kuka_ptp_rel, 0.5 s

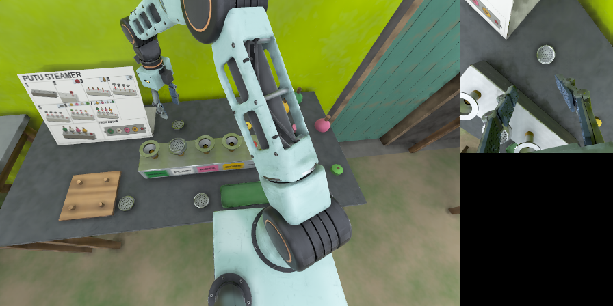R joints -22 46 19 76 -15 60 -19, 525 323 982, -2 0 -100, 88 -47 -1, 73. Torso joints 411. Base. Head -4 60. Camera -13 130 1530, 50 -4 -87, -8 -100 0

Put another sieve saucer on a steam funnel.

PTP_REL {A1 -1.21, A2 14.48, A3 -2.15, A4 -10.28, A5 -1.82, A6 -4.39, A7 -1.53}
